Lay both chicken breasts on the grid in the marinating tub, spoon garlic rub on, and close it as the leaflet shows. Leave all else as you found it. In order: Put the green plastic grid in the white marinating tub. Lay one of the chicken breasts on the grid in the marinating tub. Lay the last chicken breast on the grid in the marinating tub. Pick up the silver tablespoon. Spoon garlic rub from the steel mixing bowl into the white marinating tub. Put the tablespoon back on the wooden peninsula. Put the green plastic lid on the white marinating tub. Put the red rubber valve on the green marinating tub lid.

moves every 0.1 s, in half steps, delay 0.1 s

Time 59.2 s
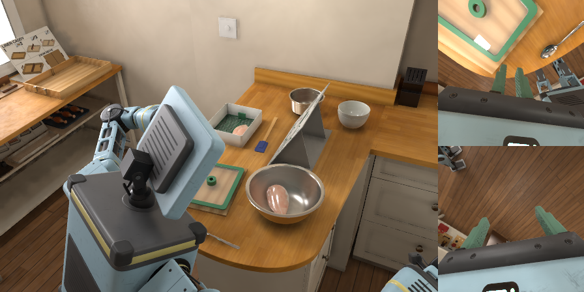C537 R623742382495599509590500544090e556695344 L468736524500600500511500401019e401695559

B520470509
B519471509
B518473508
B517474507
B516476506
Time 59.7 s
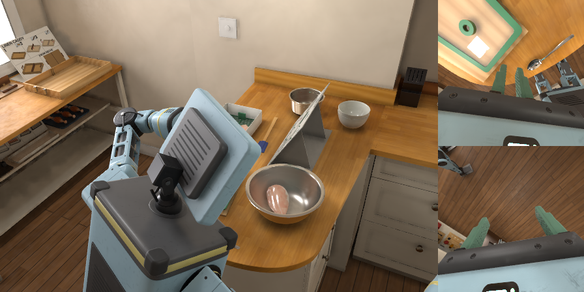C537 R643742382495599509588500547090e578695342 L483736519500600500515500401019e415695551

B515478506
B513480506
B511482505
B510485504
B509487504
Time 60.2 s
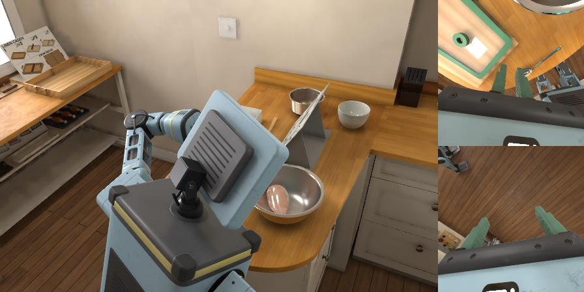C537 R658742382495599509587500549090e593695340 L494736515500600500517500401019e425695546

B508489504
B506491503
B504493502
B502496501
hold
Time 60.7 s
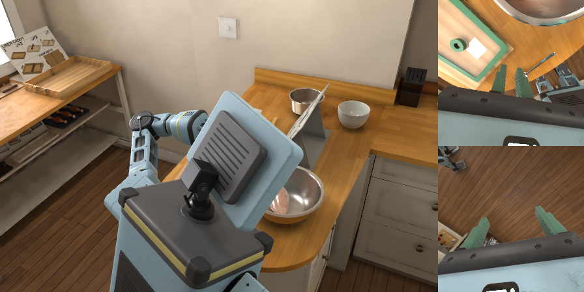C537 R665742382494599509586500550090e600695340 L500736513500600500518500402019e430695544

hold
hold
hold
hold
R474498525499514504460 L522502505499484502540
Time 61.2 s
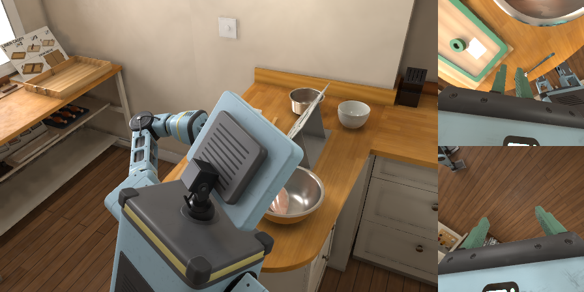C537 R664741382495599509586500550090e600695340 L499736513500600500518500402019e430695544

R446496551496530507460 L543504511499468502540
R438496561495536509460 L552506513500464503540
R438496561495536512460 L552506513500464503540
R438494561497534510460e502488507 L552506513499462502540
R436494561497534510460e502488510 L552506513499462502540
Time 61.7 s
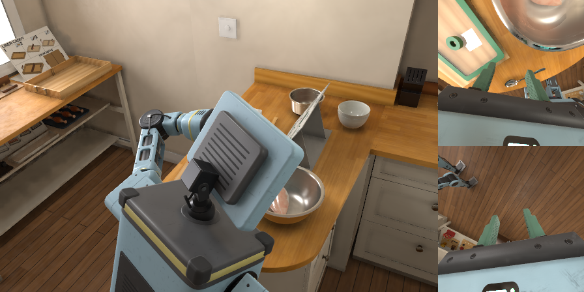C537 R652741394491599508596507527041e600695339 L510737516498600499543500409059e440693544

R436494561498534512500e502492510 L549506513499464502540
R438498561498534512500e504494514 L551506511499464502540
R438496561498536512500e504490517 L553504511499462502526
R438496561498536512500e504490519 L552506513499462502500
R437496562499534510500e504492519 L551506511499464502500
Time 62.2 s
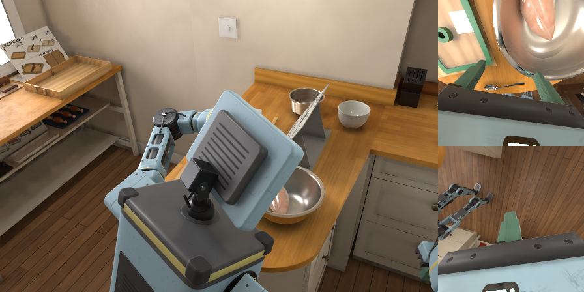C537 R635739411484598510599516495000e600692342 L524738519497600496572500430100e453692543

R437494562501534511500e504492519 L551506511499464502500
R439494563501536511500e502488520 L552504513500464500500e524498494
R439496563502536513500e502488520 L552504513498464499500
R440494562504534511500 L552506513499464502500
R440490562505534510500 L553502511499464502500
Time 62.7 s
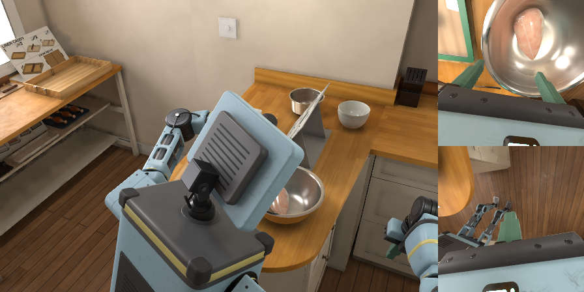C537 R618739428479596516589526463000e601689348 L538740523497600493592500460100e465691540

R440498562502536510500 L552508510497462500500
R439496563504536511500e500482528 L552506513498462499500
R440494565505534510500 L552506513498464499500
R441494563505534510500 L548506512497466500500
R441494563506536508500 L529502506500480500500
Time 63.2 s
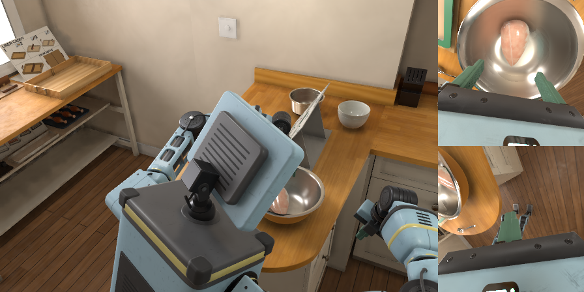C537 R602737446478594527570534437000e602686355 L553741526499599490600500494100e477692535

R441496563506536508500 L510502501500494500500
R440494562506534508500e495478537
R441494563509534508500e491470539 L499500502
R443494564509536508500
R441494563508536506500
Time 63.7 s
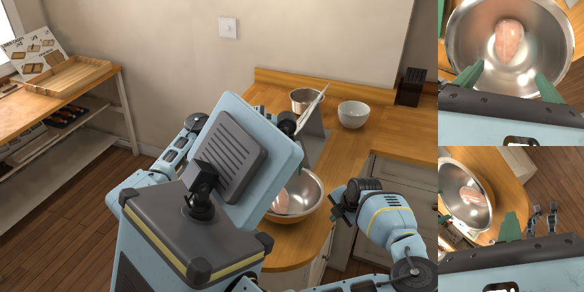C537 R586736464482590539543543421000e601680365 L557742527500599489600500503100e480693534

R443496562508536506500
R447494557508532506500e475462555
R467496535505520504500
R490498512
L501498498
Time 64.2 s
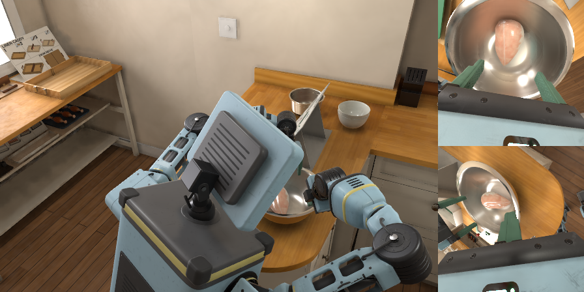C537 R572734479491587549517549415000e596671379 L557742527500599489600500503100e480693534

hold
hold
hold
hold
L499500502
